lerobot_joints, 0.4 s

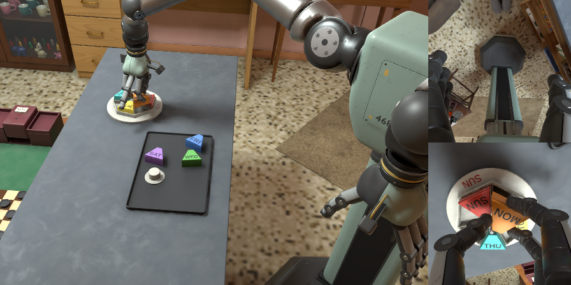R joints 27 109 -60 76 -61 23 48, 245 -775 82, 2 -1 -100, 93 36 1, 104, tips 0 -18 145, 23 17 146, 0 103 128, -23 17 147. L joints 133 24 -100 117 -79 39 -86, 406 63 315, 0 0 -100, 0 -100 0, 126, tips 0 76 145, 23 -74 147, 0 -74 147, -23 -74 147. Torso joints 755. Base. Camera 852 140 836, -54 -51 -67, -71 70 4
{"right_j1.pos": 26.7, "right_j2.pos": 108.6, "right_j3.pos": -59.5, "right_j4.pos": 75.8, "right_j5.pos": -61.4, "right_j6.pos": 23.2, "right_j7.pos": 47.6, "right_grip.pos": 82, "right_thumb_x.pos": 0.0, "right_thumb_y.pos": -18.4, "right_thumb_z.pos": 145.1, "right_index_x.pos": 23.0, "right_index_y.pos": 17.3, "right_index_z.pos": 146.4, "right_middle_x.pos": 0.0, "right_middle_y.pos": 103.0, "right_middle_z.pos": 128.3, "right_ring_x.pos": -23.0, "right_ring_y.pos": 16.9, "right_ring_z.pos": 146.8, "left_j1.pos": 133.2, "left_j2.pos": 23.8, "left_j3.pos": -99.6, "left_j4.pos": 117.1, "left_j5.pos": -78.7, "left_j6.pos": 38.8, "left_j7.pos": -86.0, "left_grip.pos": 100, "left_thumb_x.pos": 0.0, "left_thumb_y.pos": 75.7, "left_thumb_z.pos": 144.9, "left_index_x.pos": 23.0, "left_index_y.pos": -74.1, "left_index_z.pos": 146.5, "left_middle_x.pos": 0.0, "left_middle_y.pos": -74.1, "left_middle_z.pos": 146.5, "left_ring_x.pos": -23.0, "left_ring_y.pos": -74.1, "left_ring_z.pos": 146.5, "t1.pos": 754.9, "forward.pos": 0.0, "left.pos": 0.0, "turn_left.pos": 0.0}

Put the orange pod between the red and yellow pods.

{"right_j1.pos": 27.0, "right_j2.pos": 107.9, "right_j3.pos": -60.9, "right_j4.pos": 75.6, "right_j5.pos": -59.8, "right_j6.pos": 22.8, "right_j7.pos": 47.9, "right_grip.pos": 71, "right_thumb_x.pos": 0.0, "right_thumb_y.pos": -12.7, "right_thumb_z.pos": 143.3, "right_index_x.pos": 23.0, "right_index_y.pos": 13.4, "right_index_z.pos": 145.1, "right_middle_x.pos": 0.0, "right_middle_y.pos": 103.1, "right_middle_z.pos": 128.2, "right_ring_x.pos": -23.0, "right_ring_y.pos": 12.7, "right_ring_z.pos": 146.0, "left_j1.pos": 133.2, "left_j2.pos": 23.7, "left_j3.pos": -99.6, "left_j4.pos": 117.1, "left_j5.pos": -78.7, "left_j6.pos": 38.8, "left_j7.pos": -86.1, "left_grip.pos": 100, "left_thumb_x.pos": 0.0, "left_thumb_y.pos": 75.7, "left_thumb_z.pos": 144.9, "left_index_x.pos": 23.0, "left_index_y.pos": -74.1, "left_index_z.pos": 146.5, "left_middle_x.pos": 0.0, "left_middle_y.pos": -74.1, "left_middle_z.pos": 146.5, "left_ring_x.pos": -23.0, "left_ring_y.pos": -74.1, "left_ring_z.pos": 146.5, "t1.pos": 754.9, "forward.pos": 0.0, "left.pos": 0.0, "turn_left.pos": 0.0}
